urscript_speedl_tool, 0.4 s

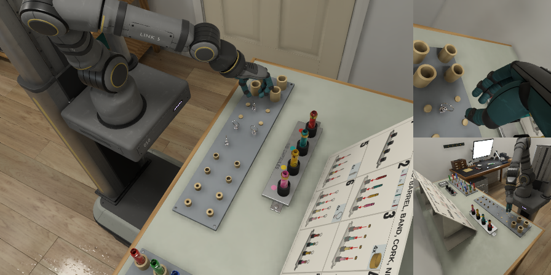R 42 695 634, 0 100 -1, 100 0 8, 17, tips 13 24 104, 20 54 105, 5 53 105. Base. Camera 1636, -9 80 59, 99 12 0

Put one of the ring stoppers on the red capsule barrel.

speedl(in_tool([0.011, -0.002, 0.041, 0.00, 0.00, -0.01]), a=5)
rq_move(202)
set_thumb([0.000, 0.003, 0.000])
set_index([0.000, 0.000, 0.000])
set_middle([0.000, 0.000, 0.000])
set_base([0.000, 0.000, 0.000])
